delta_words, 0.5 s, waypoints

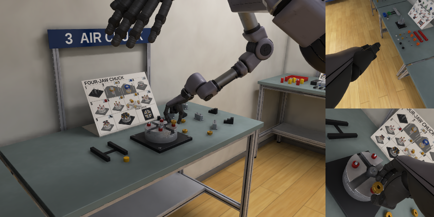R 56 459 1268, 1 100 1, -90 0 44, 33, tips 15 23 124, 23 71 125, 5 71 125, -11 40 66, -27 37 59. L -19 8 562, -6 87 50, 64 -35 69, 29, tips 55 -104 74, 30 -143 97, 5 -154 102, -20 -144 98, -44 -119 89. Base. Camera 1410, 0 30 95, 100 -1 0

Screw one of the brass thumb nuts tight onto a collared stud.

R right 1 away 2 tipnear 1 ccw 49 open 1t500499500i500500500m500500500r500500500l500500500 L right 0 tipaway 0 close 1t500500500i500500501m500500500r500500500l499498497
